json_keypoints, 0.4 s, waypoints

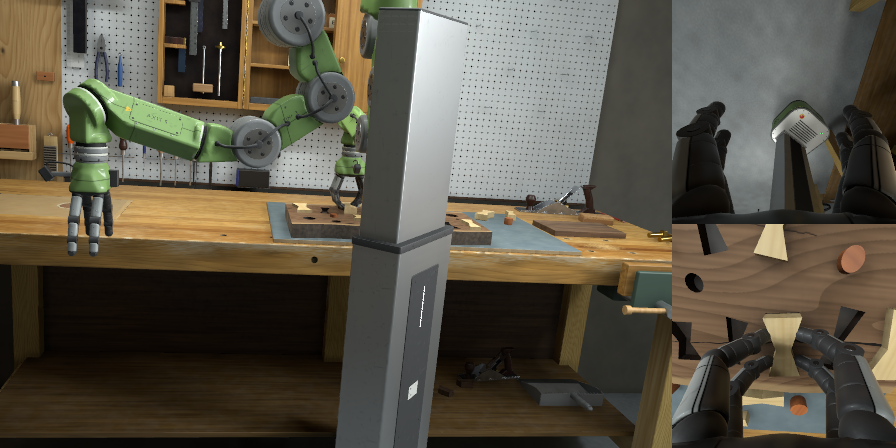R 288 -436 943, -1 0 -100, 69 73 -1, 24, tips 18 -21 146, 18 19 146, -18 19 146, -18 -20 146. L 310 479 983, 0 0 -100, 65 -76 0, 126, tips 18 74 147, 18 -74 147, -18 -74 147, -18 74 147. Base. Camera -704 1267 1315, 50 -84 -22, -84 -53 8
{"right": {"points": [288.4, -435.3, 1063.1, 272.7, -451.7, 943.2, 302.8, -419.9, 942.9], "thumb": [17.9, -20.5, 146.4], "index": [18.4, 19.3, 146.3], "middle": [-18.4, 19.0, 146.5], "ring": [-18.4, -20.3, 146.1]}, "left": {"points": [310.9, 479.5, 1102.6, 358.1, 424.1, 982.4, 262.6, 534.6, 982.7], "thumb": [18.4, 74.0, 146.6], "index": [18.4, -74.1, 146.5], "middle": [-18.4, -74.1, 146.5], "ring": [-18.4, 74.1, 146.5]}, "base": [0.0, 0.0, 0.000]}

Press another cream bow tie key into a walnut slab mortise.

{"right": {"points": [288.0, -434.6, 1056.9, 277.5, -445.6, 937.0, 297.3, -424.6, 936.8], "thumb": [17.9, -17.6, 145.4], "index": [18.4, 15.7, 145.3], "middle": [-18.4, 15.4, 145.4], "ring": [-18.4, -16.9, 145.1]}, "left": {"points": [311.0, 479.3, 1102.6, 358.2, 424.0, 982.4, 262.6, 534.5, 982.8]}}
